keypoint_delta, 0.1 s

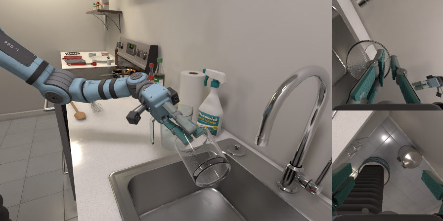R -129 204 -108, 0 100 0, -30 0 -95, 120. L 55 192 330, 53 12 -84, -30 -90 -32, 11. Camera 420, 2 41 91, 100 -5 0

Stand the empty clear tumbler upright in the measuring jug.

R500500500499499500499499500 L503466525494556506487533505
